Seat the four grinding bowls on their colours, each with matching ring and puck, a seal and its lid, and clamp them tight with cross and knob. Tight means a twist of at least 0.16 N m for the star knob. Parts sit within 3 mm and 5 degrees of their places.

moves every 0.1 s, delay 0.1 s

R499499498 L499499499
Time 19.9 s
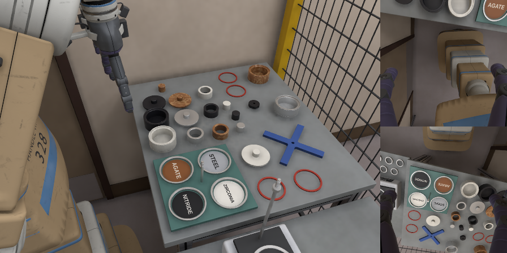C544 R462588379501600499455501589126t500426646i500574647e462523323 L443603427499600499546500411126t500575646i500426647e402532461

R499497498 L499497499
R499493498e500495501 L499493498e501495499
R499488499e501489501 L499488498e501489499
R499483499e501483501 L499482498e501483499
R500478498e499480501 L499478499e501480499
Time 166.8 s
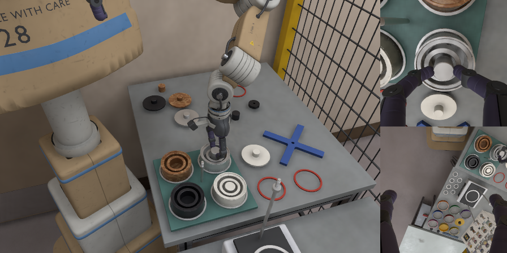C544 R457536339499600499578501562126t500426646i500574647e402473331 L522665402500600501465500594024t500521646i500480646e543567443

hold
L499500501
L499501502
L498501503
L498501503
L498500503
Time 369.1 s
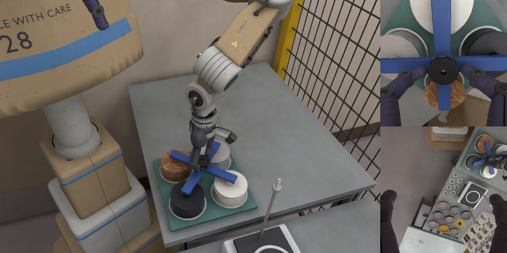C544 R457540339499600499578501562126t500426646i500574647e402475330 L508654383499600500462500407050t500534646i500467646e544554411

L498498501500446500500
L498498500500446500500
L499499501500445500500
L499499500500446500500
L498499500500447500500e499504502
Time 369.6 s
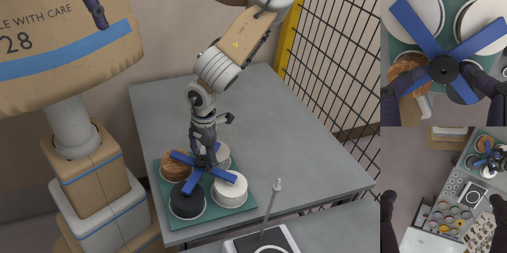C544 R457540339499600499578501562126t500426646i500574647e402475330 L508654382499600500556500417050t500534646i500467646e544557413

L498498500500446500500
L498498501500447500500
L499499501501445500500
L499499500500445500500
L499499500500447500500
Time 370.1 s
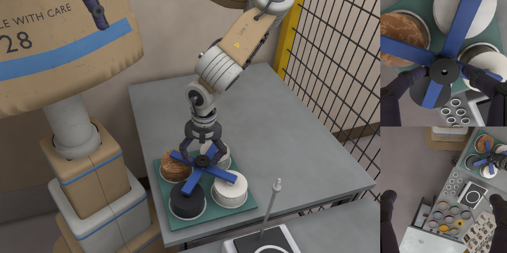C544 R457540339499600499578501562126t500426646i500574647e402475330 L509654382500600499600500500050t500534646i500467646e544560415

L498498500500446500500e499503501
L498498500500445500500e500498497
L499498499500446500500
L499499500500447500500e499500500
L499499501500451500500
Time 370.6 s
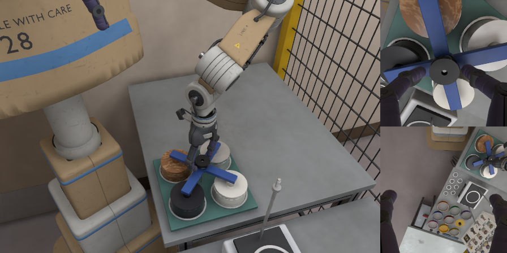C544 R457540339499600499578501562126t500426646i500574647e402476331 L510654382500600499556500583050t500534646i500467646e544562416

L499499500500456500500
L499499501500466500500e500499499
L498498501500477500500
L498498500500488500500e501495496
hold
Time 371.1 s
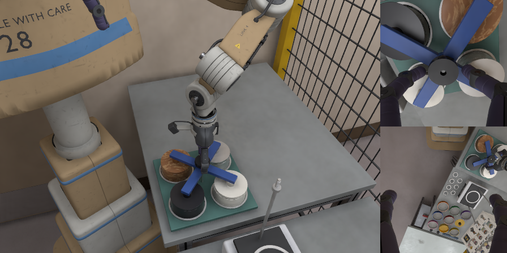C544 R457540339499600499578501562126t500426646i500574647e402475330 L511654383500600500490500600050t500534646i500467646e544562417

L499498500500499500500
hold
hold
Lt500495500i500505500
hold
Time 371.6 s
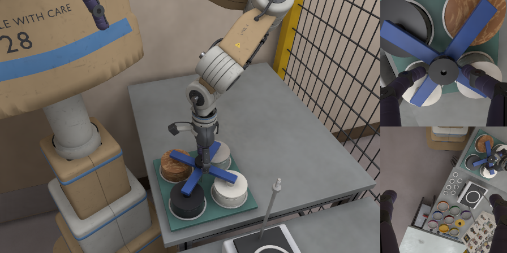C544 R457540339499600499578501562126t500426646i500574647e402475330 L511654383500600500486500599050t500533646i500467646e544561416

Lt500495500
Lt500495500i500505500
Lt500499500i500501500
Lt500493498i500510498
Lt500486496i500520494
Lt500481494i500526491
Lt500482494
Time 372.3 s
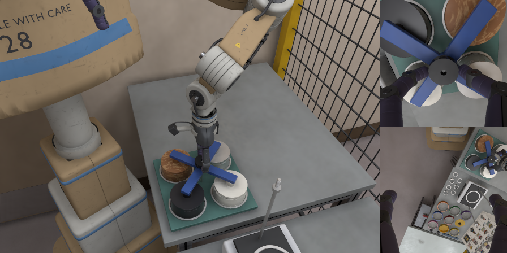C544 R457540339499600499578501562126t500426646i500574647e402475330 L511654383500600500486500599038t500528646i500473646e544561416

L498499501500502499500t500481494i500526491
L498498501500509499500
L498498500500519500500
L499498500500529500500
L499498501500538500500
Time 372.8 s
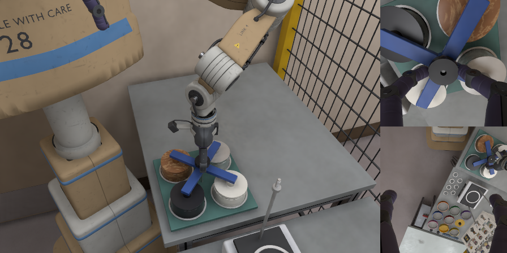C544 R457540339499600499578501562126t500426646i500574647e402475330 L511654383501600500505500600037t500527646i500473646e544561416

L498498501500545500500
L498499501501550500500e500492494
L498499501500550500500
L498499501500550500500
L498498501500550500500
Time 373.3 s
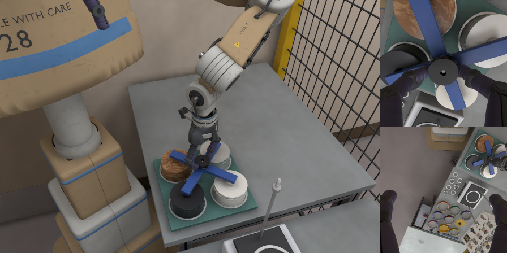C544 R457540339499600499578501562126t500426646i500574647e402475330 L510655382500600499577500564037t500527646i500473646e544558414

L498498501500551499500
L499499501500550499500e500493493
L499499501500552500500
L499498501500551500500
L499499501500550500500
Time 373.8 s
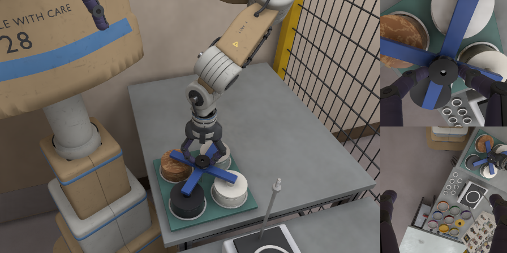C544 R457540339500600499578501562126t500426646i500574647e402475330 L509655382500600499598500479037t500527646i500473646e544555412

L499499501500550499500
L498499501500550499500e499492492
L499499501500550500500
L499499501501550500500
L499499501500551500500
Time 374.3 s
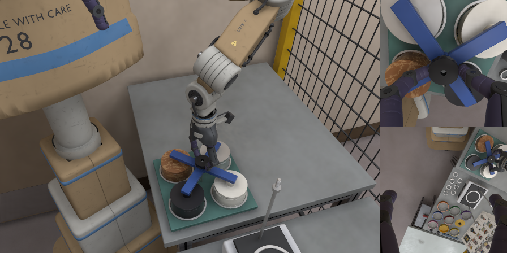C544 R457540339499600499578501562126t500426646i500574647e402475330 L509655382499600499543500410037t500527646i500473646e544552409

L499499501500550499500
L499499501500550499500e499500499
L499499501500550500500
L499499501500550500500
L499499501500551500500e500501500
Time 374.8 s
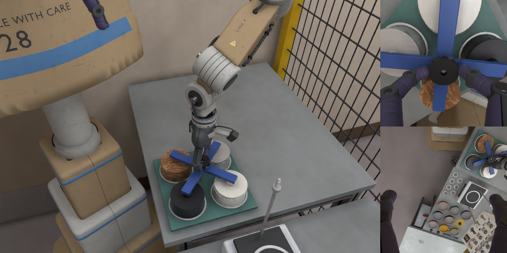C544 R457540339499600499578501562126t500426646i500574647e402475330 L509655384499600500456500410037t500527646i500474646e543550408

L499499500500550500500
L499499501500551500500
L499499501500551500500e500502501
L499499500500549500500
L499499500500547500500
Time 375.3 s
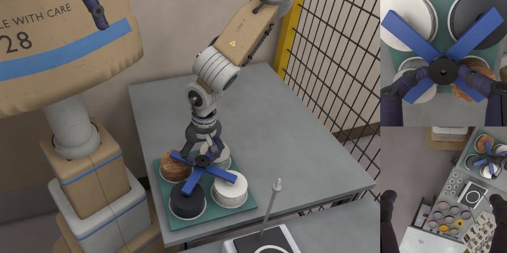C544 R457540339499600499578501562126t500426646i500574647e402475330 L509655384500600501402500479037t500527646i500474646e543550408

L499499500500542500500
L499499500500531500500
L499499500500522500500
L499499500499511500500
hold
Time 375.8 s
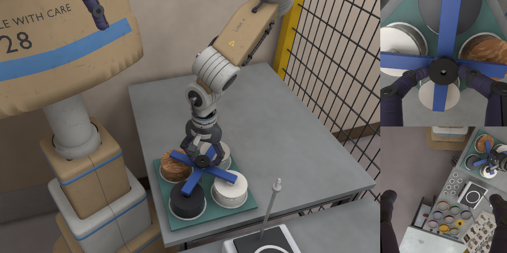C544 R457540339499600499578501562126t500426646i500574647e402475330 L510655384500600501407500536037t500527646i500474646e543549406

hold
Lt500486496i500520494
Lt500495499i500507499
Lt500501500i500499500
Lt500503500i500497500
Lt500504500i500495500
hold
Lt500502500
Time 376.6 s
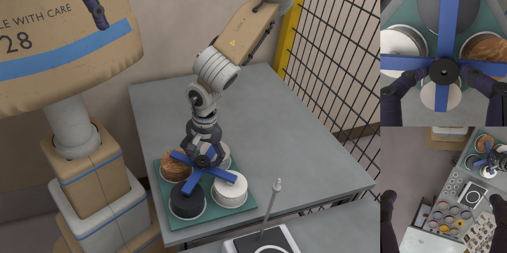C544 R457540339499600499578501562126t500426646i500574647e402475330 L510655384500600500407500537043t500531646i500471646e543549407

L498498501i500498500
L498498501500499500500t500501500
L499498500500491500500t500501500
L498498500500480500500
L498498500501468500500
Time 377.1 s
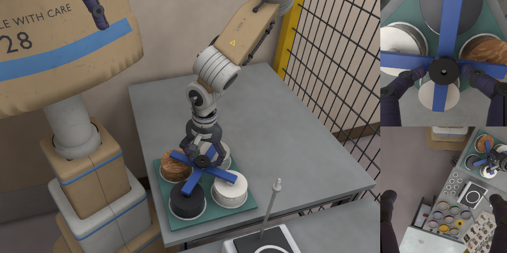C544 R457540339499600499578501562126t500426646i500574647e402475330 L510655384500600500404500529049t500533646i500468646e543549407

L498499500501459500500
L499499500500451499500
L499499500500447499500
L498498500500446500500
L499498500500445500500
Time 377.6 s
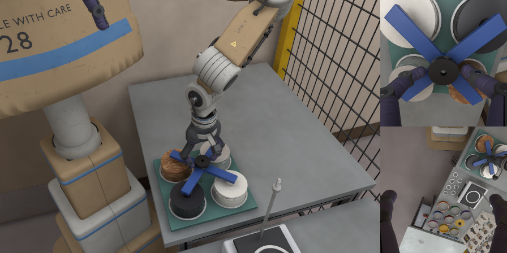C544 R457540339499600499578501562126t500426646i500574647e402475330 L509655384499600501413500451049t500533646i500468646e544552409

L498499501500447499500
L498499501500446499500e500505502
L498499500500446500500
L499498499500445500500
L499498500500447500500
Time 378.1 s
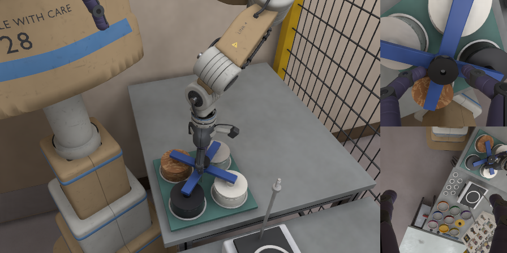C544 R457540339499600499578501562126t500426646i500574647e402476330 L508655383499600500492500400049t500533646i500468646e544556412

L498498501500447500500
L498499501500446500500
L498499501500446500500e499504502
L499499501501447500500
L498498500501446500500
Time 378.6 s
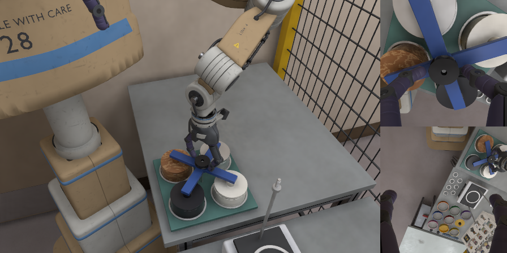C544 R457540339499600499578501562126t500426646i500574647e402476330 L509655382499600499578500437049t500533646i500468646e544559414

L498498500500447500500
L498499500500446499500
L498499500500445499500
L498498500500446500500e499502501
L499498500500446500500e501495499
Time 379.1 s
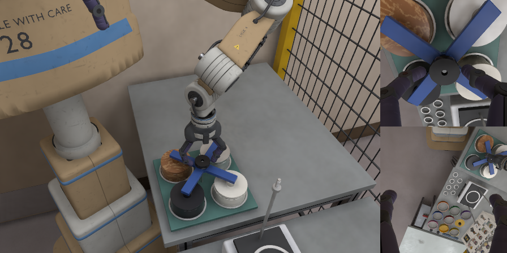C544 R457540339499600499578501562126t500426646i500574647e402476330 L509655382500600499596500528049t500533646i500468646e543562416

L499499500500445500500
L499499500500445500500
L499499501500447500500e501499500
L499498501500451500500e501495497
L498498500500456500500
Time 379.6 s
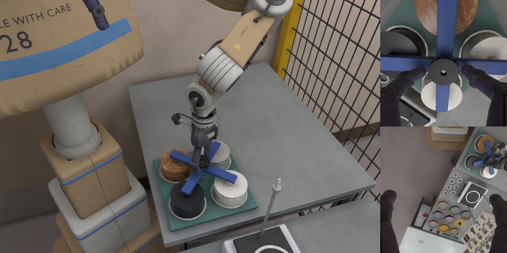C544 R457540339499600499578501562126t500426646i500574647e402475330 L511655382501600500531500595049t500533646i500468646e543562416

L498499500500466500500
L499499501500477500500
L499498500500488500500
hold
hold
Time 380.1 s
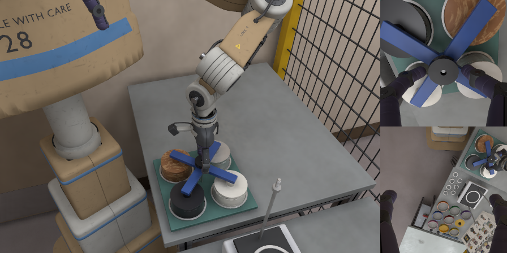C544 R457540339499600499578501562126t500426646i500574647e402475330 L511655383500600500486500599049t500533646i500468646e543562417

hold
Lt500495500i500505500
hold
Lt500495500
Lt500495500i500505500
Lt500497499i500505499
Lt500490497i500515496
Lt500484495i500524492
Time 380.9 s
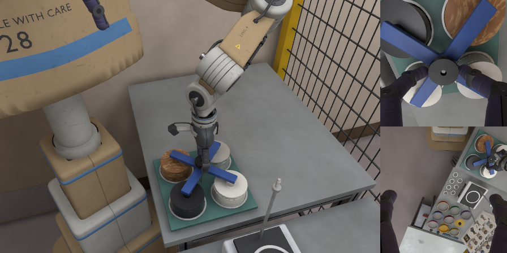C544 R457540339499600499578501562126t500426646i500574647e402475330 L511655383500600500487500599040t500528646i500472647e543562417

Lt500482494i500526491
Lt500482494i500526491
Lt500482494
hold
hold
L499498500500509500500
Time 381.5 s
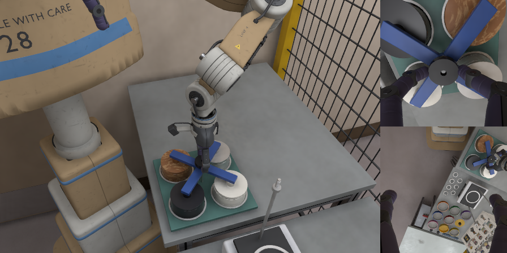C544 R457540339499600499578501562126t500426646i500574647e402475330 L511655383500600500487500599037t500527646i500473646e543562417

L499498501500519500500
L499498501500530499500e501494496
L499498501500538499500
L499498501500545500500
L499498501500548500500
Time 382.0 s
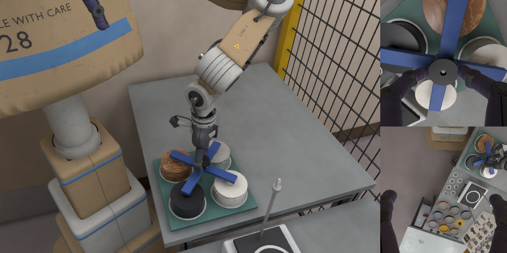C544 R457540339499600499578501562126t500426646i500574647e402475330 L511655383501600500534500594037t500527646i500473646e544561416

L499498501500550500500
L499498501500551500500e501492494
L499499501500550500500
L500499501500551500500
L499498500500551500500
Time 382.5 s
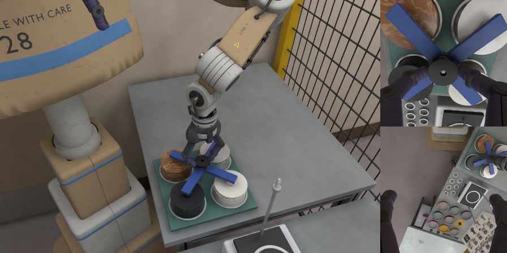C544 R457540339499600499578501562126t500426646i500574647e402476330 L510655382500600499595500533037t500526645i500473646e544558414

L499498500500551499500
L499499501500551499500e499492493
L499499501500550500500
L499498501500550500500
L499498501500551500500
